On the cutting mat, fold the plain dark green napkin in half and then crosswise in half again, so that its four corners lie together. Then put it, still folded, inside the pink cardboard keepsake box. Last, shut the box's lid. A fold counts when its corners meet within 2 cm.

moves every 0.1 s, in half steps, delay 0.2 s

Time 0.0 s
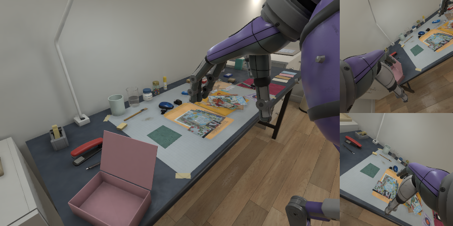C530 R557548407500600500430500571096t515488623i521606624m504606625r487607622e626516442 L525534318500600500570500429096t515512623i521394624m504394625r487393622e544544255

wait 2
L497500500
L493498498503498500500
L489498499507496499500
L485498497510494499500
Re500500500 L480498496510492499500e502514499
L475498495512490498500e502516499
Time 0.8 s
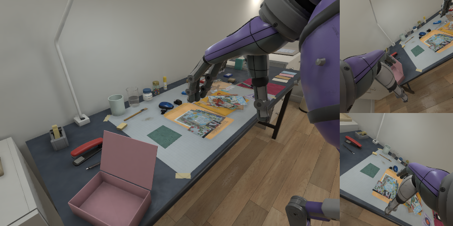C530 R557548407500600500430500571096t515488623i521606624m504606625r487607622e626516442 L524534318500600502571501430096t515512623i521394624m504394625r487393622e545545255

L471498496514490498500e503518500
L465498493517488499500e503520500
L462498493520488499500e503526500
L457502492520486499500e501530502
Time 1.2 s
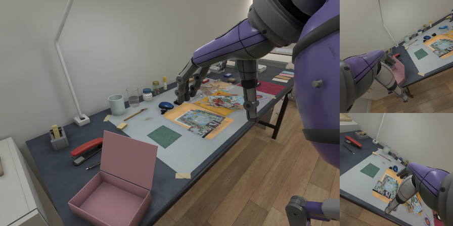C530 R557548407500600500430500571096t515488623i521606624m504606625r487607622e626516442 L519533318501599511576506435096t515512623i521394624m504394625r487393622e545548255

L451504495521486497500e496530508
L448504494523486496500e496534508
L445506497524486498500e495534512
L440512501523484496500e491540518
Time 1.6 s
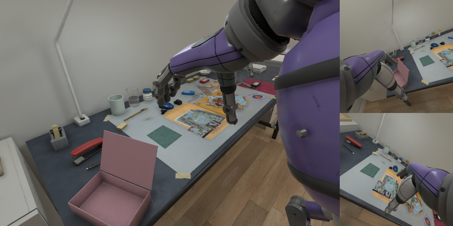C530 R557548407500600500430500571096t515488623i521606624m504606625r487607622e626516442 L510533317501597525582514444096t515512623i521394624m504394625r487393622e545554255

L437514506524486498500e490538522
L434516512526488496500e486542527
L433518517523488496500e483536530
L434518527523488496500e478536539
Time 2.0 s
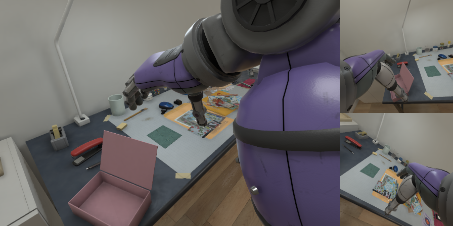C530 R557548407500600500430500571096t515488623i521606624m504606625r487607622e626516442 L497535318500591542588520456096t515512623i521394624m504394625r487393622e543561259

L433518539521490497500e475534545
L431516548520492499500e472530553
L434512559518494500500e470524557
L439506570517496501500e468518561
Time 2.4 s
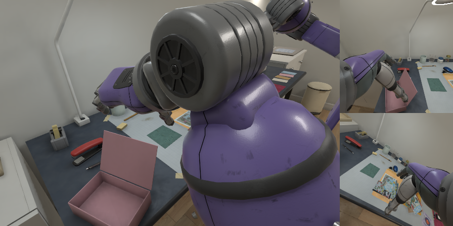C530 R557548406500600500430500571096t515488623i521606624m504606625r487607622e626516442 L483538324499582557591524467096t515512623i521394624m504394625r487393622e539568267

L445504584513498502500e466510565
L458512602506504500500e467504570
L483532619498512494500e470502573
L505546630492520488500
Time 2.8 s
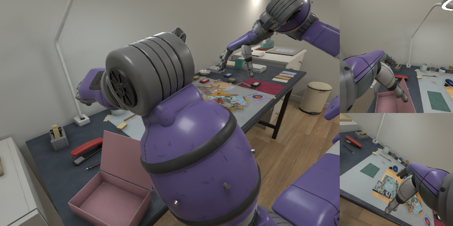C530 R557548406500600500430500571096t515488623i521606624m504606625r487607622e626516442 L470540338498576566592527472096t515512623i521394624m504394625r487393622e532571279

L519548633487522488500
L528540629484522490500e478486566
L537536626481520493500e479480568
L540530618479520497500e482476565
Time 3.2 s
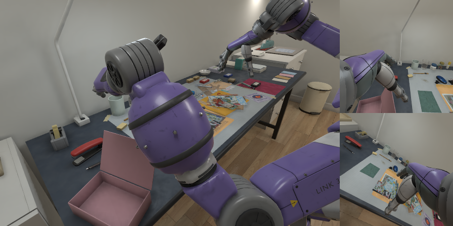C530 R557548407500600500430500571096t515488623i521606624m504606625r487607622e626516442 L469548364511579561589519459096t515512623i521394624m504394625r487393622e526570294

L541524607480518501500e485472560
L543522597479516503500e488468557
L544518591478516505500e490462556
L540514581478514508500e493462553
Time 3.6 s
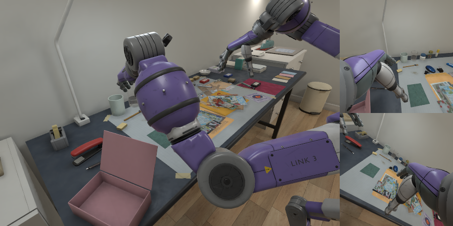C530 R557548407500600500430500571096t515488623i521606624m504606625r487607622e626516442 L476554386521585548584510446096t515512623i521394624m504394625r487393622e522565308

L534512565478510511500e495462546
L532508557479508513500e498464544
L527506550479508513500e500460540
L522504542482506513500e500460534
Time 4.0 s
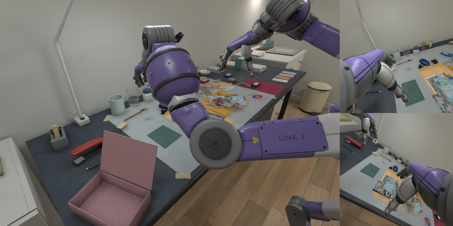C530 R557548407500600500430500571096t515488623i521606624m504606625r487607622e626516442 L486558405520594529577503436096t515512623i521394624m504394625r487393622e520557319

L517502533482504513500e503466531
L512500527485502513500e503468529
L508500522486502512500e503464521
L507498518486502512500e504470517
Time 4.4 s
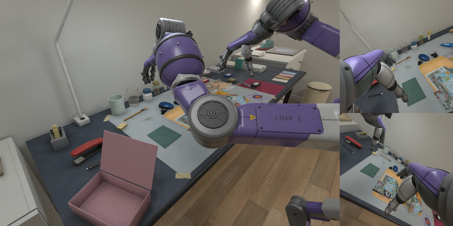C530 R557548407500600500430500571096t515488623i521606624m504606625r487607622e626516442 L490559414513598514573500432096t515512623i521394624m504394625r487393622e520549327

L505496512489500512500e504478517
L503496510492500509500e503480513
L501498507492500506500e504484507
L501498504494500505500e502486506
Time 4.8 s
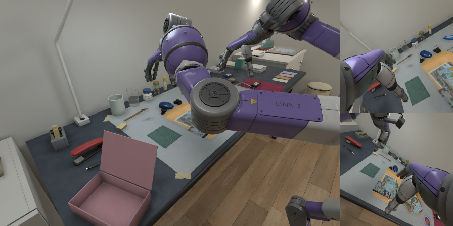C530 R557548407500600500430500571096t515488623i521606624m504606625r487607622e626516442 L492559417505600505573499431096t515512623i521394624m504394625r487393622e521543332

L500498503
hold
hold
hold
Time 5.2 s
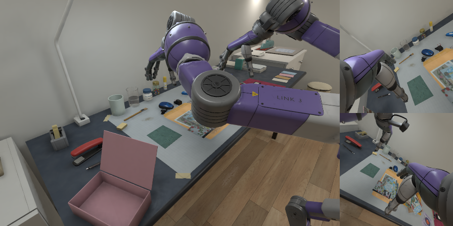C530 R557548407500600500430500571096t515488623i521606624m504606625r487607622e626516442 L492558418500600500573500431096t515512623i521394624m504394625r487393622e522540333

R500502500 L500502500
R500512500e497512503 L500512500e498524507
R498526501e495528504 L500526500e500550513
R498538501e494540505 L498542501e500566516
R498548501e492546506 L498550501e499568514
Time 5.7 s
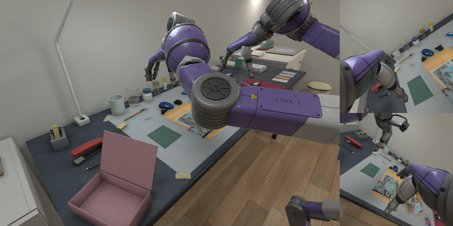C530 R557550406500600500430500571096t515488623i521606624m504606625r487607622e626517443 L492560418500600500573500431096t515512623i521394624m504394625r487393622e522541334

R500546500499500498500e492544506 L500546500e498562510
R500542500e494542505 L500542500e498554510
R500534500e494536505 L500534500e496548511
R500538500e494542505 L501540502e496552511
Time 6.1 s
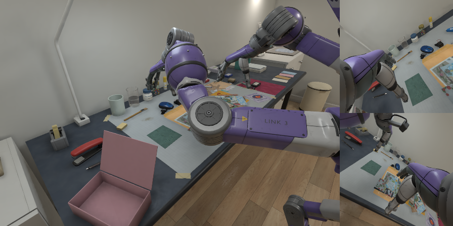C530 R557560407501600499430501571096t515488623i521606624m504606625r487607622e624526444 L491570418500600500573500431096t515512623i521394624m504394625r487393622e521555336

R500542500e492544506 L501542502e496554511
R500538500e492540506 L500538500e495548510
R500538500e491540505 L500538500e496550511
R500538500e491540505 L500538500e496552511
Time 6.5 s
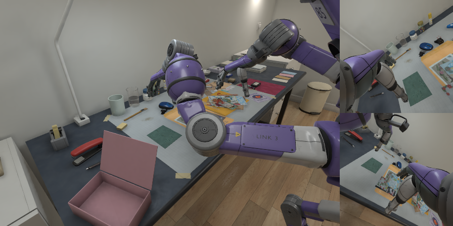C530 R557568407501600499430501571096t515488623i521606624m504606625r487607622e623535445 L491579419500600500573500431096t515512623i521394624m504394625r487393622e521567338

R498538501e491540505 L498540501e496552511
R500540500e491542505 L500540500e495552510
R500538500e490542506 L500538500e495552512
R500538500e490544506 L500538500e496556514
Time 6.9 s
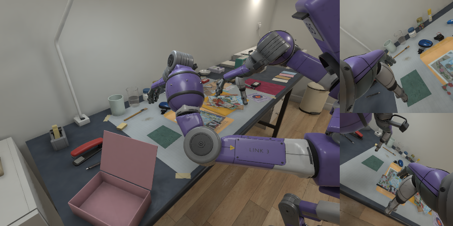C530 R557575407501600499430501571096t515488623i521606624m504606625r487607622e621544446 L491586419500600500573500431096t515512623i521394624m504394625r487393622e520578339

R500538500e490542506 L502538499e496556514
R502534499501500502500e490538503 L502532499e496552517
R502522499e490532503 L502520499e497546521
R502506499 L502504499e500526518
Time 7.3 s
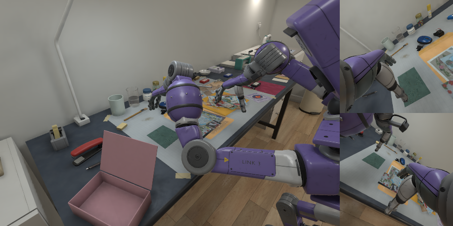C530 R557583407501600499430501571096t515488623i521606624m504606625r487607622e619553448 L491594419500600500573500431096t515512623i521394624m504394625r487393622e519589342

hold
hold
hold
hold
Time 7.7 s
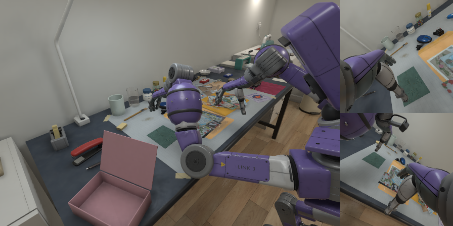C530 R557585406500600500430500571096t515488623i521606624m504606625r487607622e618556448 L492595418500600500573500431096t515512623i521394624m504394625r487393622e519595345

R518502519e531488515 L494544502t500498501i500502501m500502500r500502500
R538502536e565472526 L493582504t500495501i500503501
R547500546e577472529 L491596505t500499500i500502500
R545500546e569492528 L491584505
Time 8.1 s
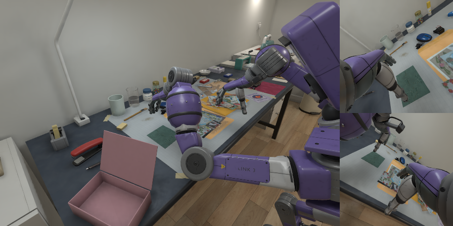C530 R560586409500600500430500571096t515488623i521606624m504606625r487607622e620556449 L491602418500600500573500431096t515511623i521395625m504395625r487394622e519597344

R546500545e562506526 L493572504t500502500i500499500
R547500546 L494562502
R547500546 L497546503
R542502543 L497536503
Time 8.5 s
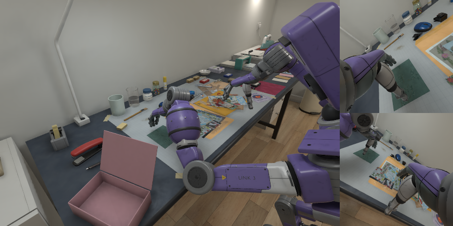C530 R570586419500600500430500571096t515488623i521606624m504606625r487607622e635553455 L489618419500600500573500431096t515511623i521396625m504396625r488395622e520607340

R526500528 L498520501
hold
hold
hold
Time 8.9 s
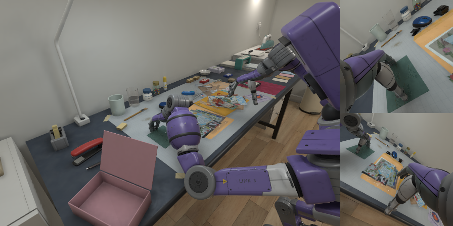C530 R577586426500600500430500571096t515488623i521606624m504606625r487607622e647556460 L489624420500600500573500431096t515510624i521396625m504396625r488395622e521611338

L500502500
L500504500
L500508500
L501510502498500501500
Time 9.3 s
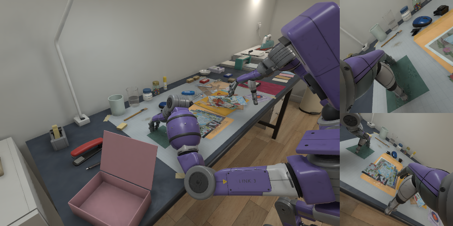C530 R577586426500600500430500571096t515488623i521606624m504606625r487607622e647556460 L489624420500600500573500431096t515510624i521396625m504396625r488395622e521611338

L501510502
L500500500500500500500
hold
hold
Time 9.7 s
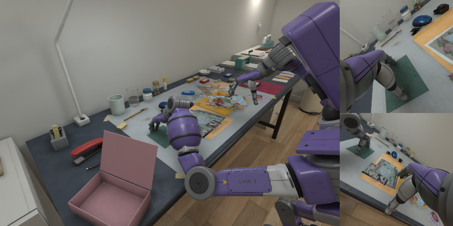C530 R577586426500600500430500571096t515488623i521606624m504606625r487607622e647556460 L489625420499600500573501432096t515510624i521396625m504396625r488395622e522612338

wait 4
L500502500
L500504500
L500506500
hold
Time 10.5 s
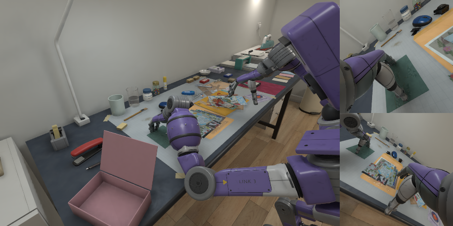C530 R577586426500600500430500571096t515488623i521606624m504606625r487607622e647556460 L489625420499600500573500431096t515510624i521396625m504396625r488395622e522612338

L500506500
hold
hold
Lt501496501m500504500r500504500
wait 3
Lr500501500
hold
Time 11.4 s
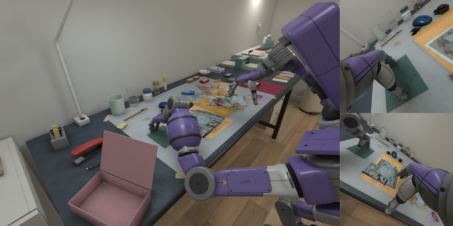C530 R577586426500600500430500571096t515488623i521606624m504606625r487607622e647556460 L489626420499600500573501431096t516509624i521396625m504398625r488399622e522612338

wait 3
Lt501493500i500498499m500508500r500505500
hold
Li500500499m500507501
Li500504501m500503501
Li500506501
Li500507501
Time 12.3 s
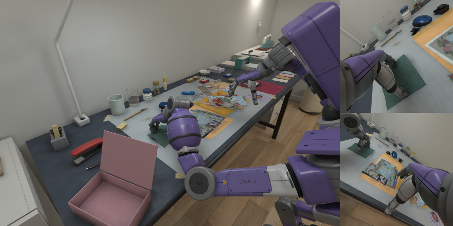C530 R577586426500600500430500571096t515488623i521606624m504606625r487607622e647556460 L489626420499600500573501431090t516503624i521395624m504403624r488404621e522612338

hold
Li500504500
hold
hold
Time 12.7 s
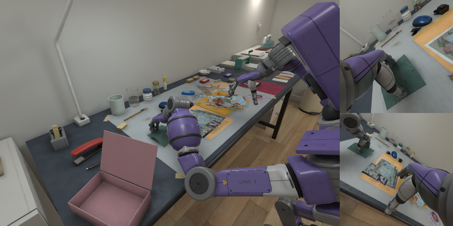C530 R577586426500600500430500571096t515488623i521606624m504606625r487607622e647556460 L489625420499600500573501431084t517502624i521404625m504404625r488404621e522612338

Lt502490500i500509500m500511500r500510500
Li500509500
hold
Lt501495501i500503500r500502500
hold
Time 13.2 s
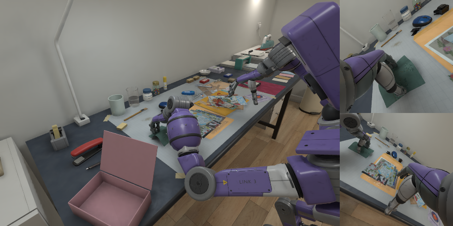C530 R577586426500600500430500571096t515488623i521606624m504606625r487607622e647556460 L489625420499600500573501431068t518496624i521413625m504412625r488413621e522612338

hold
Lt500498500
hold
hold
Lt501488500i500511500m500511500r500510500
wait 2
Lt501495500
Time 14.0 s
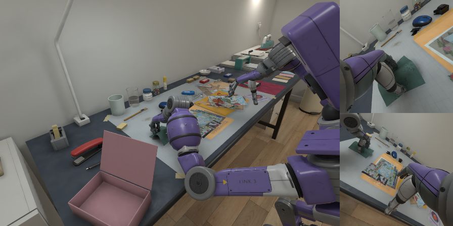C530 R577586426500600500430500571096t515488623i521606624m504606625r487607622e647556460 L489625420500600500573500431062t518492624i521416625m504416625r488416622e522612338

hold
hold
L500508500
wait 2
Lt502486500i500509501m500510501r500511500
hold
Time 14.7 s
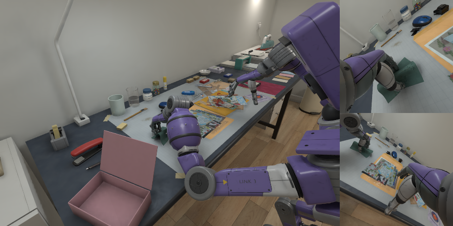C530 R577586426500600500430500571096t515488623i521606624m504606625r487607622e647556460 L489625420500600500573500431045t519484625i521424625m504425625r488424622e522612338

Li500510500m500510500r500510500
Li500507499
hold
hold
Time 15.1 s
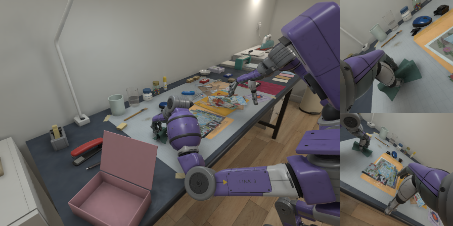C530 R577586426500600500430500571096t515488623i521606624m504606625r487607622e647556460 L489625420499600501573501431023t520472625i521433626m504435626r488435622e522612338

hold
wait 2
L500498500t493507500i500493500m500493500r500494500
L500496500t492512500i500488500m500489500r500490500
L500496500
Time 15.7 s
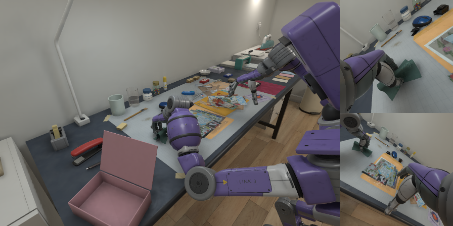C530 R577586426500600500430500571096t515488623i521606624m504606625r487607622e647556460 L489625420500600500573501431020t520471624i521436625m504436625r488436622e522612338

L500496500t499505500i500495500m500495500
L500496500r500498500
L500494500t502499500i500501500
L500490500500502500500i500501500
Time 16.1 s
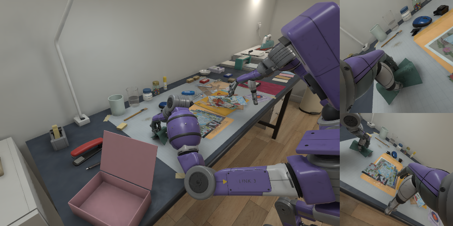C530 R577586426500600500430500571096t515488623i521606624m504606625r487607622e647556460 L489624420500600500573500432041t513482625i521425625m504426625r488426622e521611338

L502486499500504500500
L502484499499504498500
L502482499499504498500
hold
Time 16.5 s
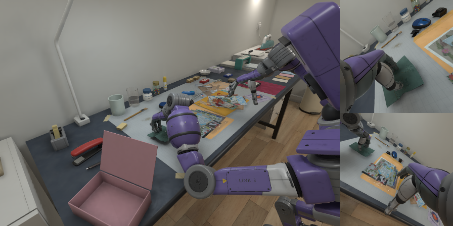C530 R577586426500600500430500571096t515488623i521606624m504606625r487607622e647556460 L489622420500600500572500430040t515481625i521426625m504426625r488425622e521611338

hold
hold
L498502501500498500500t500505500i500495500m500495500r500494500
L497502503500494500500t500511500i500489500m500489500r500489500
L497502503501494502500t500516500i500484500m500484500r500484500
